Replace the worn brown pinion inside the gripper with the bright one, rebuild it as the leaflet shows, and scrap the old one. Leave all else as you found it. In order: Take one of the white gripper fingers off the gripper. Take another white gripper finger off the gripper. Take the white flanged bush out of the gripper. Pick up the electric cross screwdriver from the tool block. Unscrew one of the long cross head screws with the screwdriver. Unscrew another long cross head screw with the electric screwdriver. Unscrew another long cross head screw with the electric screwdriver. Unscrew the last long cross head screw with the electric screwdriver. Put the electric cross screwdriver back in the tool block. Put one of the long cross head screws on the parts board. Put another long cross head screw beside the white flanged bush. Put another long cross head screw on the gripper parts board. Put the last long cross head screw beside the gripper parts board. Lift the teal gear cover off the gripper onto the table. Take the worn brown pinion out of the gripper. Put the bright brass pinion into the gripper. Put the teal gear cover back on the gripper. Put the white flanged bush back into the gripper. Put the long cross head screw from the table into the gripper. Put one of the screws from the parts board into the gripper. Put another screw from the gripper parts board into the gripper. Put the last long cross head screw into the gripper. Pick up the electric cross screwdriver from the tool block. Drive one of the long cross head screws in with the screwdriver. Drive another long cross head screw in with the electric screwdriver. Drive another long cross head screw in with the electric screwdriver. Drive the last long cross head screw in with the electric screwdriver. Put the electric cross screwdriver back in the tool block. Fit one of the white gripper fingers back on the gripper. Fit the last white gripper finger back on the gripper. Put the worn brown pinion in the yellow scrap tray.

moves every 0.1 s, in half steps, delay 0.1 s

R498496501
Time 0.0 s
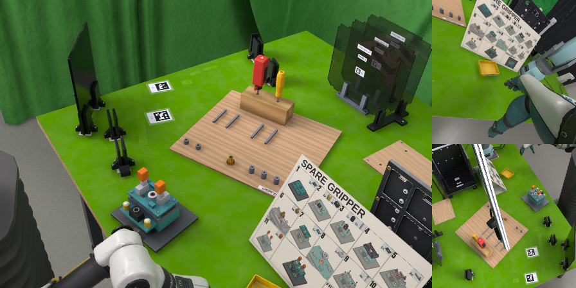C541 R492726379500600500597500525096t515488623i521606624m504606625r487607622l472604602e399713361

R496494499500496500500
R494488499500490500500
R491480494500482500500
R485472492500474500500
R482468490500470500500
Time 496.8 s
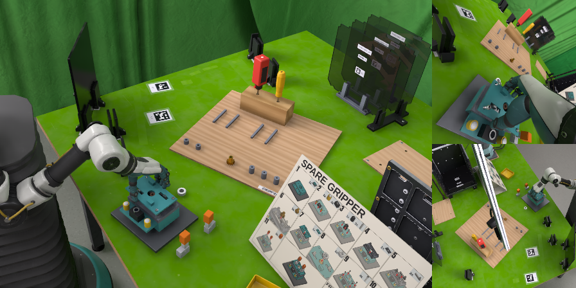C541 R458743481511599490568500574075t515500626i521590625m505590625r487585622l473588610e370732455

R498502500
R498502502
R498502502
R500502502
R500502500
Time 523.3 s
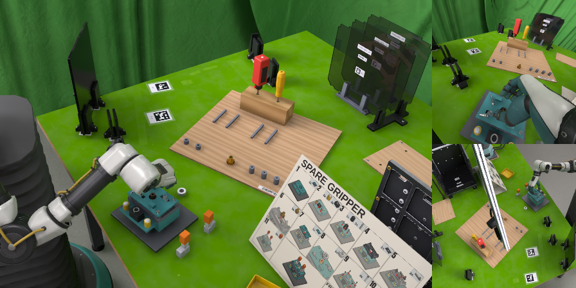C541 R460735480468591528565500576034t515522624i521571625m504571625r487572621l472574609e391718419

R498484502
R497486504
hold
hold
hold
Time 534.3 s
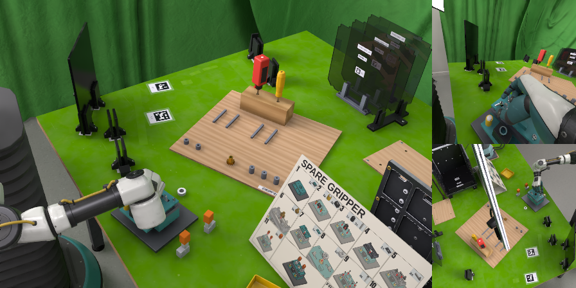C541 R450740477460581542529468590012t515528624i515565625m506544574r490540566l478539559e390700412

hold
Rt500504500i500495500
R500498502
Rt500504500i500495500
Rt500503500i500495500
Rt500503500i501495500
Rt500503500i501495500
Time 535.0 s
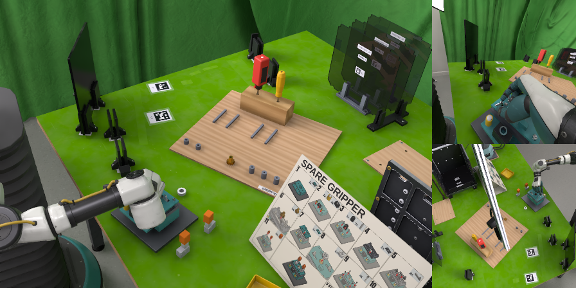C541 R450740478460581542529468590004t515532624i516560626m506544574r490540566l478539559e390700412

Rt500504500i501495500
Rt500504500i501495500
Rt500503499i500496498
Rt501507497i501492496m500500497r500500498l501500499
Rt501512495i502488494r500500497l501500497
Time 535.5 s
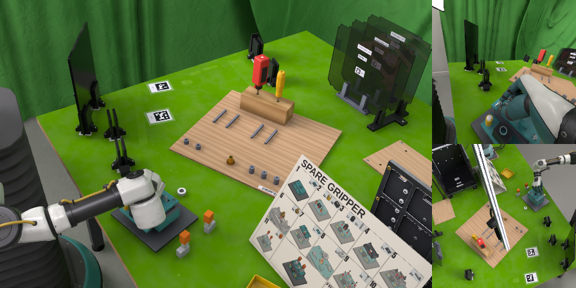C541 R450740477460581542529468590000t515535625i516555626m506544574r490540566l478539559e390700412

Rm500500497
Rm500500497r500500497l501500497
Rt501507498m500500497r500500497l501500498
Rt499499502i499502502m500500504r500500503l500500503
Rt500499502m500500505
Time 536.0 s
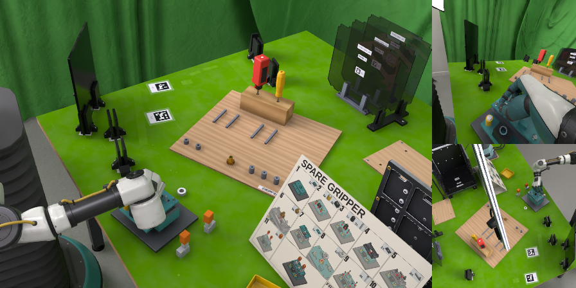C541 R450740477460581542529468590000t515539622i517550623m506544570r490540562l479539555e390700412

Rt500501501i500500501
Rt500504500
Rt500503500i500499500l500500501
R498496501498502500500t500501499
R498494501495504497500t500497500i499503500
R498492501489508493500t500492500i499509500
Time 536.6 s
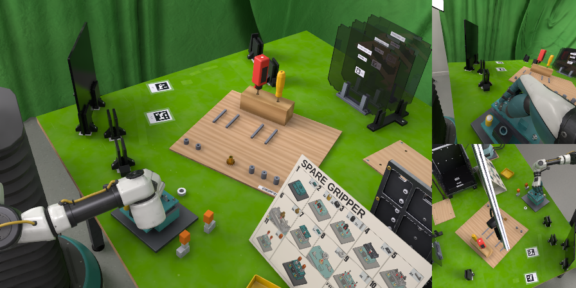C541 R450740478460581542529468590000t515540625i516553626m506544574r490540566l479539560e389700412

R497488503482512490500t500490500i498513500
R495488503478516489500i499510500
R492490506478516489500t500495500
R491496510478516489500
R490500516478516487500
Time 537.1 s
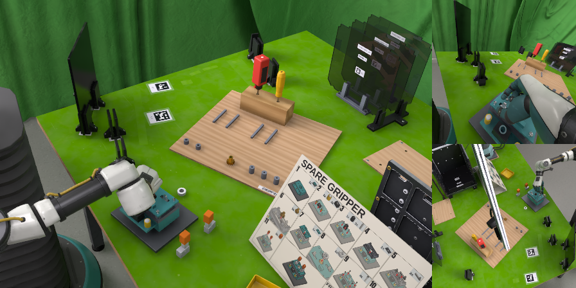C541 R450739477471590533537479591010t515529624i515564626m506544575r490540566l479539560e386694405

R487502520478516487500
R487504522478516489500
R487506520478516489500
R491504514482512490500
R494502509487508493500
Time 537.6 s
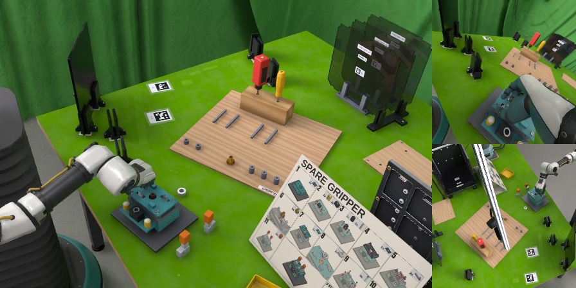C541 R448741481484597518548492587011t515528624i515565626m506544575r490540566l479539560e380697404

R497500505495504497500
hold
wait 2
R500498502
R500500502
R500502502
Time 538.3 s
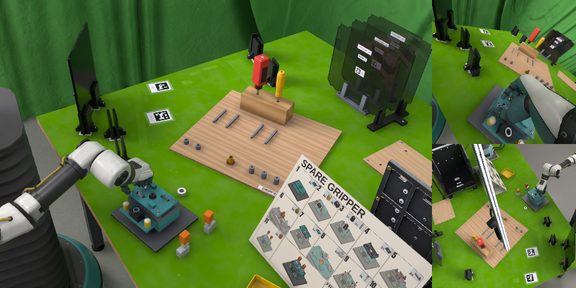C541 R447741482488598513551495586011t515528624i515565626m506544575r490540566l479539560e378701406

R500502502
R499502504
R499504504
R499504504
R500504502
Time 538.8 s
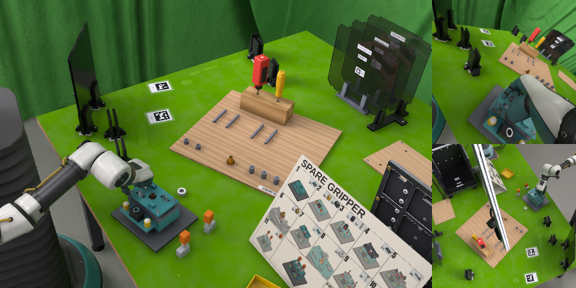C541 R447742482488598513551495586011t515528624i515565626m506544575r490540566l479539560e378702407

hold
R498502501
R498502501
R498504501
R500502502
